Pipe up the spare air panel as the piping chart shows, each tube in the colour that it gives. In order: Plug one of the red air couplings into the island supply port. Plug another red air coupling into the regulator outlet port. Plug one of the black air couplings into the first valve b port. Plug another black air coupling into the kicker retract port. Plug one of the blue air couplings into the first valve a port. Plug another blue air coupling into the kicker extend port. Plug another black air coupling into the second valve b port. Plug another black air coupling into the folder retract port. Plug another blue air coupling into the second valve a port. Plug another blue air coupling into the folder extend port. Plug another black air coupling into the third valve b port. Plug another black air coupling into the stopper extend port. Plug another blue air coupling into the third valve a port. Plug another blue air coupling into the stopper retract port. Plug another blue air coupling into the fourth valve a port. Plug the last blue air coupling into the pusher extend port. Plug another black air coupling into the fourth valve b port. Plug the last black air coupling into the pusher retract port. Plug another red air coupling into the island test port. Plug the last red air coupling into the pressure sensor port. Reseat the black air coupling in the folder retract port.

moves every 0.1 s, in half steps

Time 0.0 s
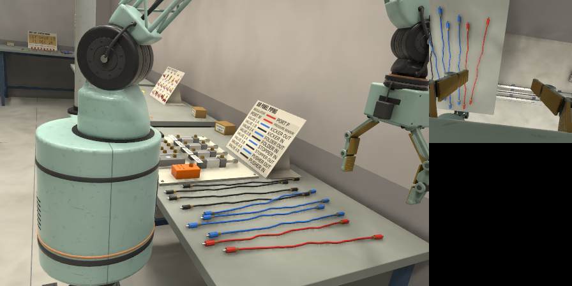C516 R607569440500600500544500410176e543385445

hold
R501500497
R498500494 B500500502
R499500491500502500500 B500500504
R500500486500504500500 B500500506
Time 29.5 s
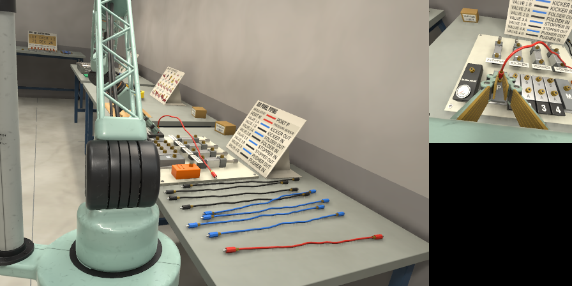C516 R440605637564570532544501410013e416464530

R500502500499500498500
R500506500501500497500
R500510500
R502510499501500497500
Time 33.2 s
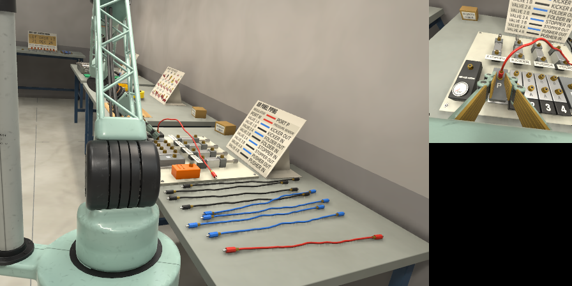C516 R440610637565569532544500410026e414467532

R469452475
R469440463500504500504
R501444447499516503500
R546456432499530506500
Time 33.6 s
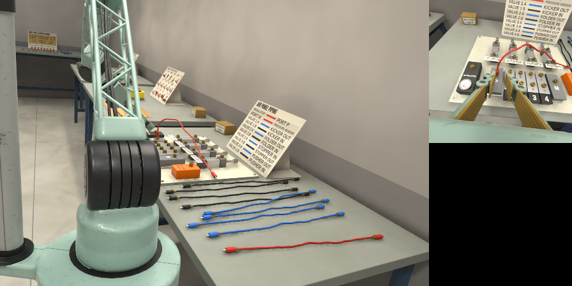C516 R435597628566569530540501408030e413459524

R579470424498538508500
R593480422498544511500
R599488428498548511500
R601492429499550513500
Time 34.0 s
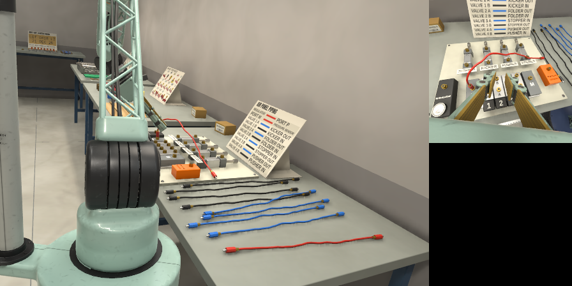C516 R454592612566574511512504401030e425451520

R600490430502552513500
R601490429502554513500
R601492429502556513500
R603492427502556513500
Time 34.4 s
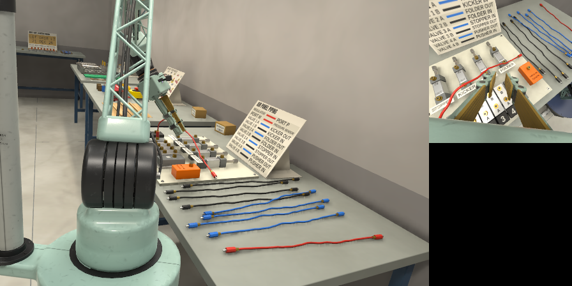C516 R475590596558581490473507404030e442445517

R604492429502554513500
R601496429500552512500
R601506429499548510500
R599516428498546508500
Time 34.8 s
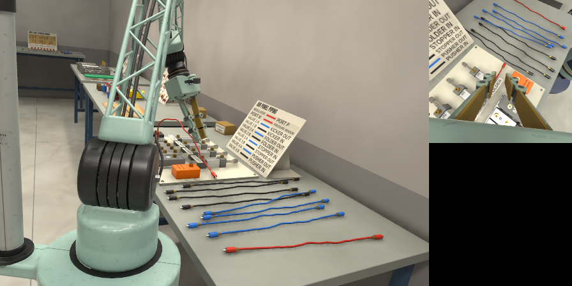C516 R497590581542586473439505421030e461441514

R585536437500540507500
R564558451500532507500
R538568468499524506500
R520570482499516503500
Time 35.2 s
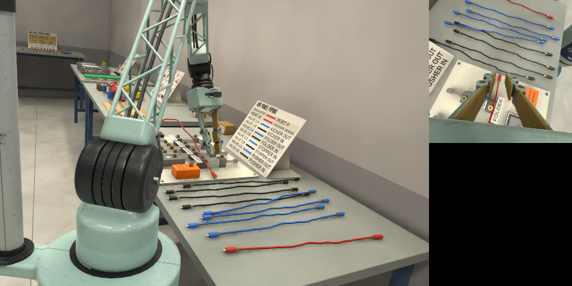C516 R512601570528589464420501440030e475444516

R509558492501508502500
R506546494
R502526496
R499508498
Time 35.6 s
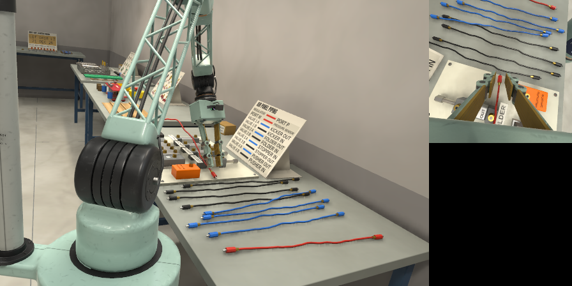C516 R513611568526589463418500443030e478449521

hold
hold
hold
R502504499
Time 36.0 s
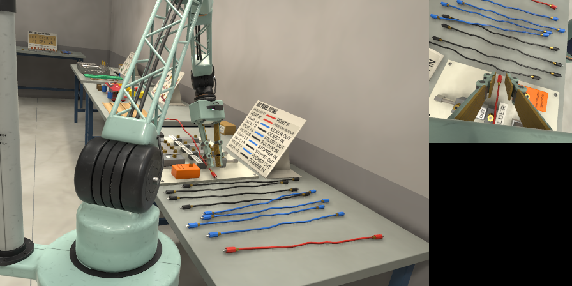C516 R513611568526589463418500442030e478448521

R502508499
R502512499
R502512499501502502500
R502512499
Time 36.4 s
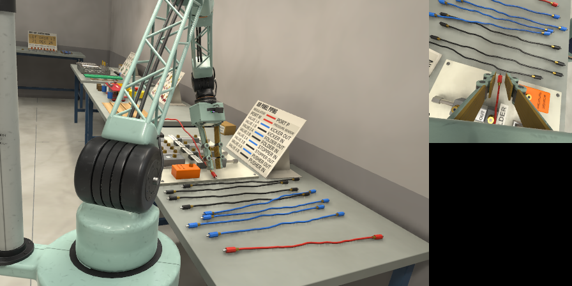C516 R514614568525589463418500443030e479449522

R502510496
R501510497
R502510499
R502512499
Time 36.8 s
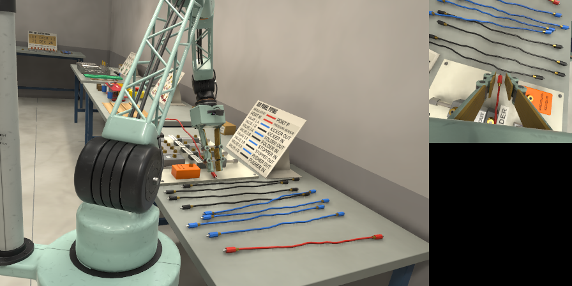C516 R514616567525589463418500443030e479450523

R501512497
R501510497
R502510499
R502510499
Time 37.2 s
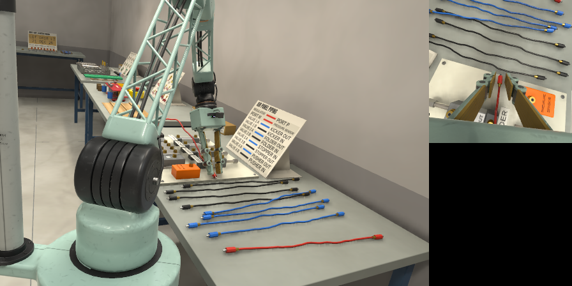C516 R514619567525590463418500443030e480451524

R502510499
hold
hold
hold
R500500500502500499471
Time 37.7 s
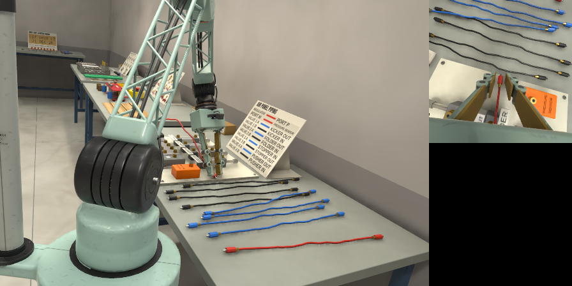C516 R515620567525590463418500443030e480452525

hold
hold
hold
hold
